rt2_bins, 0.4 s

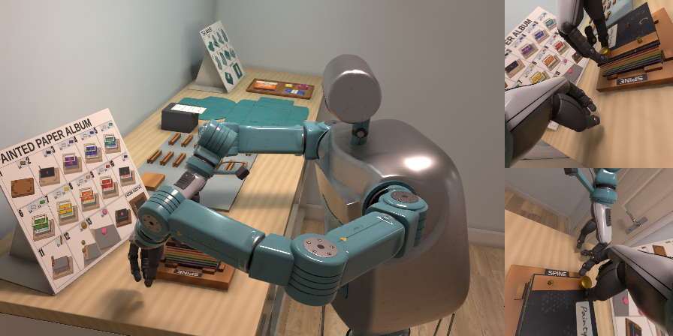R 544 96 89, 0 0 -100, 80 59 0, 8, tips 0 31 124, 30 62 125, 7 45 70. L 614 197 48, 0 0 -100, -36 93 -1, 10, tips 15 -34 125, 21 -59 125, 4 -59 125. Base. Camera 641 1315 717, -18 -92 -35, -98 16 9

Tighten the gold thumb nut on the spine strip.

0 128 128 128 128 128 128 254 137 134 128 122 121 126 128 128 128 128 128 128 128 128 128 228 128 128 128 128 128 128 128 128 128 128 128 128
